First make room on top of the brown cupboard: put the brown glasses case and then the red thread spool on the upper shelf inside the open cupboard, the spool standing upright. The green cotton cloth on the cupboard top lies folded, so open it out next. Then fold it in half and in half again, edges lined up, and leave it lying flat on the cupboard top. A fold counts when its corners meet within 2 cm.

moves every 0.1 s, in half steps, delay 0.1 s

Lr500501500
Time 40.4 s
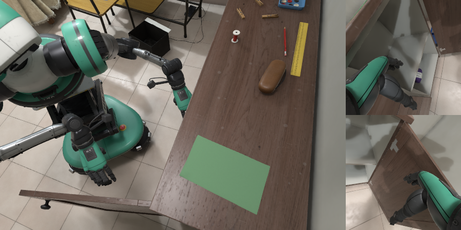C561 R421689302500600499543500410096t515488623i521606624m504606625r487607622l472604602e343616278 L492703362500600500458500591096t515512623i521394624m504394625r487393622l472396602e429679442

L492496509500504500500t500496501i500505501m500505500r500505500l500503502
L480492520500512500500r500505500
L466480538500520500500t500496501i500505501m500505500r500505500l500503502
L455462555500528500500t500496501m500501500r500504500l500503502
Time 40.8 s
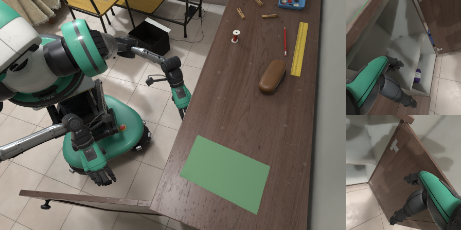C561 R422689302500600500543500410096t515488623i521606624m504606625r487607622l472604602e343616278 L488701366500600500465500594094t515508624i521400625m504399625r488399622l472399604e425677445

L463438557500528500500t500492502i500504501m500501500
L482414550500524500500t500498500i500501500m500502500r500501500
L500400540500518500500t500497500i500501500
L511396535501514503500t500492501i500503500m500503500
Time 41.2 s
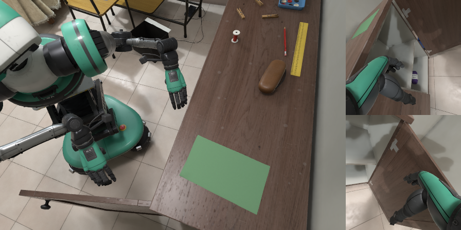C561 R421689302500600500543500410096t515488623i521606624m504606625r487607622l472604602e343616278 L484684377501600500483501598087t515503625i521402626m504401625r488401622l472402606e425672449

L514394533501512503500t500502500i500499500m500501500
L518392531502512501500t500504499
L530396527e575444510
L548404521499498502500e572430510
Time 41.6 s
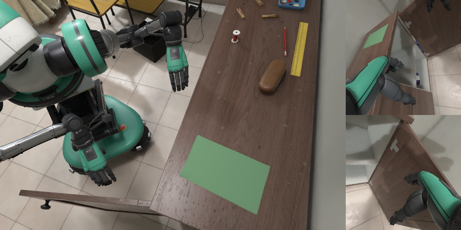C561 R421689302500600500543500410096t515488623i521606624m504606625r487607622l472604602e343616278 L487664383501600500490500600087t515504625i521401626m504402625r488401622l472402606e435668450

L569418511499490502500e571438500
L587436499500480500500
R500498500 L599452490502474501500
L604464486500470500500
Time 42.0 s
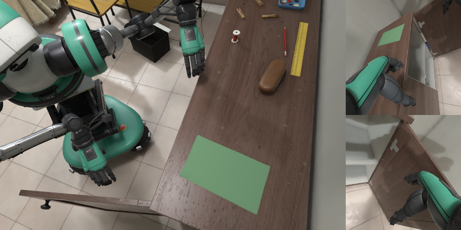C561 R421689302500600499543500410096t515488623i521606624m504606625r487607622l472604602e343616278 L503648385500600500480500598088t515505624i521401626m504402625r488401622l472402606e451655450

L608470484501468498500
L609474482501466498500
L610478480501466498500
L610484480499466497500
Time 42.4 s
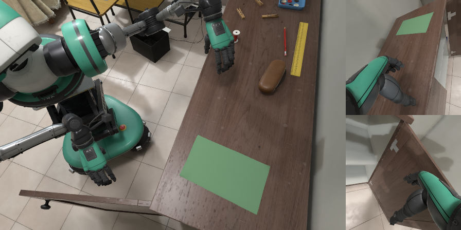C561 R421689302500600499543500410096t515488623i521606624m504606625r487607622l472604602e343616278 L526642381499600500458499591088t515505624i521401626m504402625r488401622l472402606e464645444

L610490480499464497500
L610494480501464498500
L609498478501464498500
L609500478500464496500
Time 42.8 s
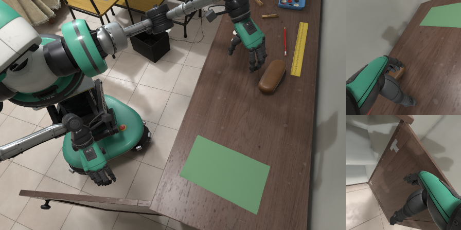C561 R421689302500600499543500410096t515488623i521606624m504606625r487607622l472604602e343616278 L552640376498600500434499575088t515505624i521401626m504402625r488401622l472402606e477634431

L607504478500464496500
L603504480502464497500
L585502483502470497500
L561500487500480496500
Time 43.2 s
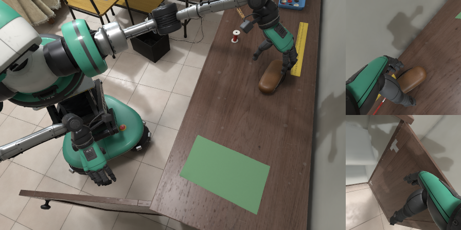C561 R422689302500600499543500410096t515488623i521606624m504606625r487607622l472604602e343616278 L573641371499600500418499557088t515505624i521401626m504402625r488401622l472402606e484624417

L535500494499488497500
L514500500
L504500500
hold
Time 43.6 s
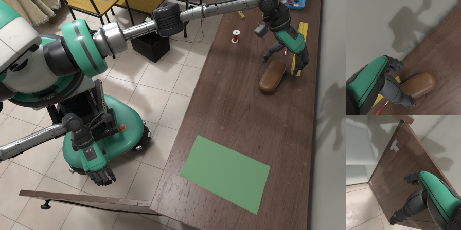C561 R421689302500600499543500410096t515488623i521606624m504606625r487607622l472604602e343616278 L578641371499600500415499553088t515505624i521401626m504402625r488401622l472402606e485621413

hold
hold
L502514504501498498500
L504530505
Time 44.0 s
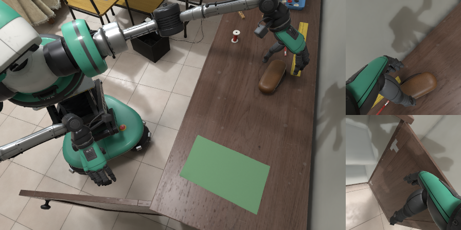C561 R421689302500600500543500410096t515488623i521606624m504606625r487607622l472604602e343616278 L578642371500600500415500552088t515505624i521401626m504402625r488401622l472402606e485622413

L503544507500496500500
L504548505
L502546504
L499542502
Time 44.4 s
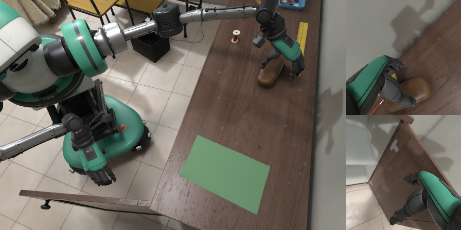C561 R422689302500600500543500410096t515488623i521606624m504606625r487607622l472604602e343616278 L579651372500600501414500551088t515505624i521401626m504402625r488401622l472402606e484624416

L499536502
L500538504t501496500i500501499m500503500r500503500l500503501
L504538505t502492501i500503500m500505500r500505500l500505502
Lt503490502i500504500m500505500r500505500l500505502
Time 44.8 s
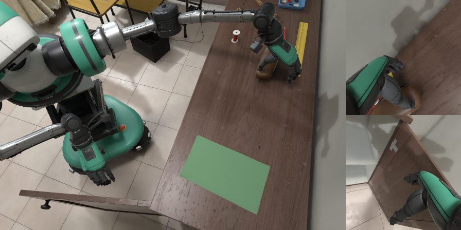C561 R421688302500600499543499410096t515488623i521606624m504606625r487607622l472604602e343616278 L578654371499600501414499551090t511508623i521402625m504403625r488403622l473406607e484625417

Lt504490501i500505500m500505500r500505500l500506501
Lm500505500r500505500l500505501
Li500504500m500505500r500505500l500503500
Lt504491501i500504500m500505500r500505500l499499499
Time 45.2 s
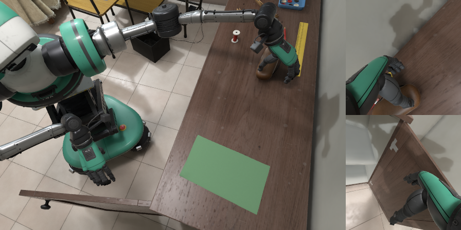C561 R421688302500600500543499410096t515488623i521606624m504606625r487607622l472604602e343616278 L577654371497600502414497551081t511505623i521408625m504410625r488410622l474417611e484625415

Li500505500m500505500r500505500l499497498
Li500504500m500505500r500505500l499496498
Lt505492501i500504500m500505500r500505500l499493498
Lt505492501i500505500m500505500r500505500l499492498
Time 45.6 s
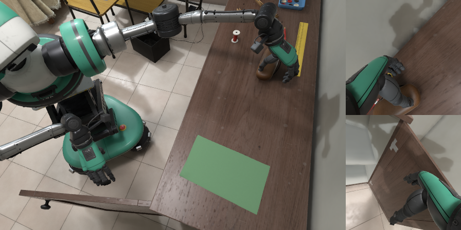C561 R421688302500600500543499410096t515488623i521606624m504606625r487607622l472604602e343616278 L578654371497600502414496551074t510504623i521413626m504416625r488416622l474418611e485625415

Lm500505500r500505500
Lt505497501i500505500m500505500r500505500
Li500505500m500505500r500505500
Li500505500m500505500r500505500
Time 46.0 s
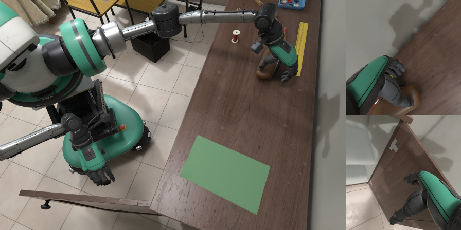C561 R421688302500600500543499410096t515488623i521606624m504606625r487607622l472604602e343616278 L578654371498600502414497551068t510504623i521419626m504423625r488422622l473410609e485625415

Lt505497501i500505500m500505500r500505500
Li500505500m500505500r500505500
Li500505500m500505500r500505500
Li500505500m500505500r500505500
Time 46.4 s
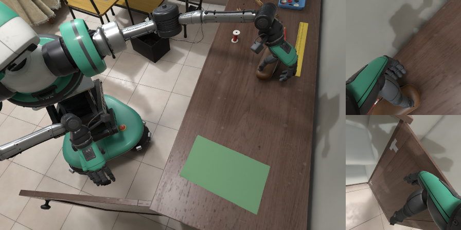C561 R421688302500600500543499410096t515488623i521606624m504606625r487607622l472604602e343616278 L578655371498600502414497551064t510506623i521426626m504429625r488428622l473410609e485625415

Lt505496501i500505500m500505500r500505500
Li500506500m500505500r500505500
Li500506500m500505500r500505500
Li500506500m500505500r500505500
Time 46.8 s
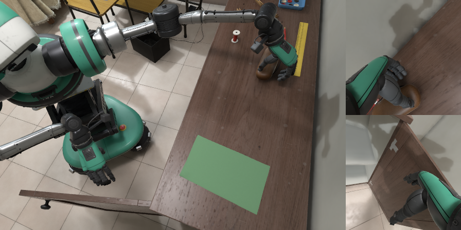C561 R421688302500600499543499410096t515488623i521606624m504606625r487607622l472604602e343616278 L578655371498600502414497551057t511507623i521432626m504435625r488435622l473410609e484625415

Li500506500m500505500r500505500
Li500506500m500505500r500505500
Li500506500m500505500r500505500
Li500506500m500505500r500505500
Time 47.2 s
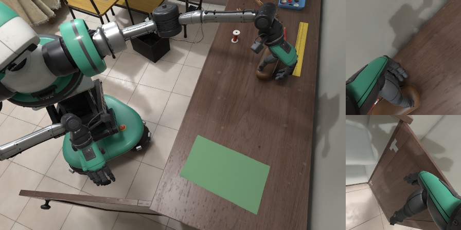C561 R421688302500600499543499410096t515488623i521606624m504606625r487607622l472604602e343616278 L578655371498600502414497551050t511506623i521440626m504442625r488441622l472410609e485625415

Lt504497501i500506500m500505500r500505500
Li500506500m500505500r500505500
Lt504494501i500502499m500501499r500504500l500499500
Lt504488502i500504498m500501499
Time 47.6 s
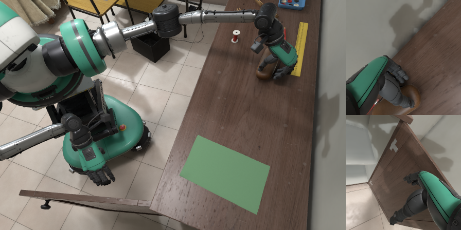C561 R421688302500600499543499410096t515488623i521606624m504606625r487607622l472604602e343616278 L578655371498600502414497551044t511507623i521447626m504448626r488447622l472410609e484625415

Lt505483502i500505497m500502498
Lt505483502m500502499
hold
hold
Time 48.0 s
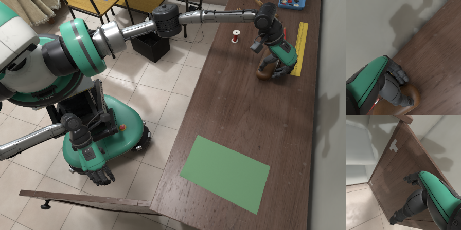C561 R421688302500600499543499410096t515488623i521606624m504606625r487607622l472604602e343616278 L577654371498600502414497551037t510503624i521452623m504450624r488449622l472410609e484625415

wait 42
L512516508i500499501m500499501r499499500
L512498508t505490502i500486505m499486504r498487503l500497499
L509478504t503498501i501466505m499468504r497467503l501497499
L504462505t501505500i500455501m500458501r499458500l501493497
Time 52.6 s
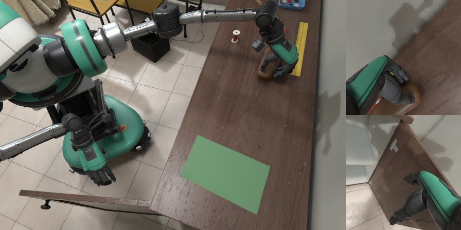C561 R422689302500600499543500410096t515488623i521606624m504606625r487607622l472604602e343616278 L579652372498600502414498551046t515497625i521437628m503434628r486434625l472408608e484625415

L499462516t500509499i500468498m501470498r498467497l501494497
L498476529i499481497r501484497l500494497
L501492539498498499500m500492499r502494498
L500502540m500495499r502497499
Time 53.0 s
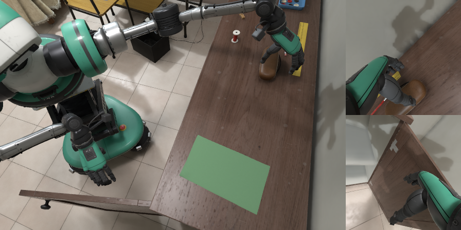C561 R421688302500600499543499410096t515488623i521606624m504606625r487607622l472604602e343616278 L579647377500600500414500550088t515506624i521402626m504404626r486402622l473404607e484625417

L500506540500498500500
L500504538
L499502535
L499502531
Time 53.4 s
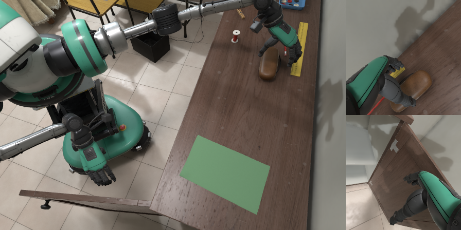C561 R421688302500600499543500410096t515488623i521606624m504606625r487607622l472604602e343616278 L579647386501600500413501550090t515506624i521401625m504401625r487400621l473404606e483627420

L500502519502498501500
hold
hold
hold
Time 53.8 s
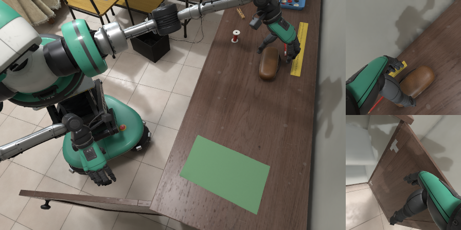C561 R421688302500600499543500410096t515488623i521606624m504606625r487607622l472604602e343616278 L579647388500600500413500549090t515506624i521401625m504400625r487400621l473404606e482627421

L499504502500494500500
L501508503500488500500
L502514501500482500500
L503520499500478500500
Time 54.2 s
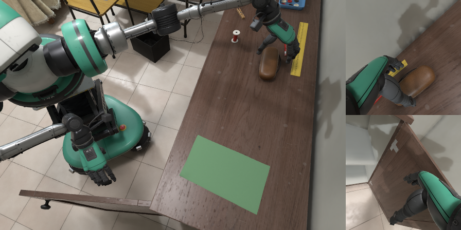C561 R421688302500600499543500410096t515488623i521606624m504606625r487607622l472604602e343616278 L579649388500600500409500541090t515506624i521401625m504400625r487400621l473404606e482628422

L502530501500480500500
L501536503500486500500
L502536501
L500532500
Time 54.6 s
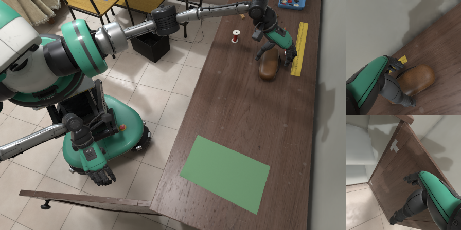C561 R421688302500600499543500410096t515488623i521606624m504606625r487607622l472604602e343616278 L580655389500600500405500531090t515506624i521401625m504400625r487400621l473404606e481630424

L498518499
hold
hold
Lt500496500i500503500m500503500r500504500l500503502
Lt500494500i500505500m500505500r500506500l500505502
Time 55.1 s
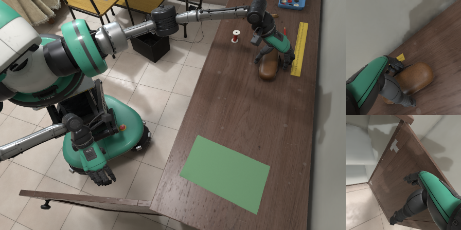C561 R421689302500600499543500410096t515488623i521606624m504606625r487607622l472604602e343616278 L580659388500600500405500532088t515505624i521402625m504401625r487401621l473404607e480631425

Lm500506500r500506500
Lt500495500i500504500m500505500r500506500l500504501
Lt500494500i500504500m500505500r500506500l500508501
Lt500494500i501504500m500505500r500506500
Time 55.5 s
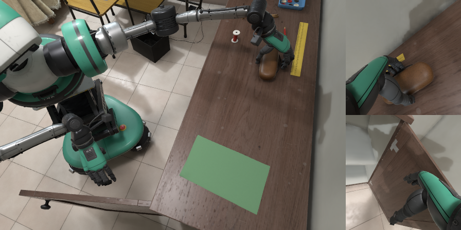C561 R421689302500600499543500410096t515488623i521606624m504606625r487607622l472604602e343616278 L580659388500600500405500532076t515499624i520407625m504407625r487409621l473411609e480631425

Lt500494500i501504500m500505500r500506500l500506500
Lt500494500i500505500m500505500r500505500l500505500
Lt500499500i500505500m500505500r500505500l500505500
Li500499500m500505500r500505500l500505500
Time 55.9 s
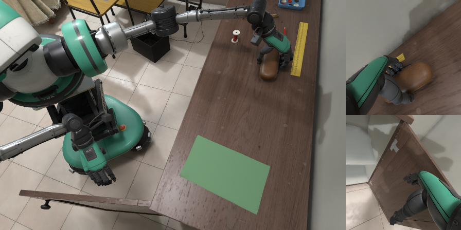C561 R421689302500600499543500410096t515488623i521606624m504606625r487607622l472604602e343616278 L580659388500600500405500532066t515494624i521412625m504414625r487415621l473419609e480631425

Li500499500m500505500r500505500l500505500
Lm500505500r500505500l500505500
Lm500505500r500505500l500505500
Lt500495500i500501500m500499500r501500500l500493500
